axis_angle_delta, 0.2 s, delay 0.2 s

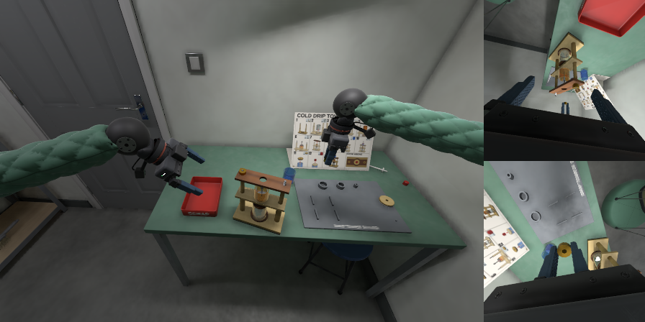R 632 -386 263, 1 0 -100, -93 37 0, 25. L 559 69 304, 9 -65 -75, 99 -3 15, 109. Base. Camera 146 -12 690, 76 -9 -64, -12 -99 0

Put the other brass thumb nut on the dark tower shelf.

right position: -2.3 5.3 1.2; rotation: 0.00 0.00 1.00 16.0; gripper: 1.7
base: 0.0 0.0 0.0
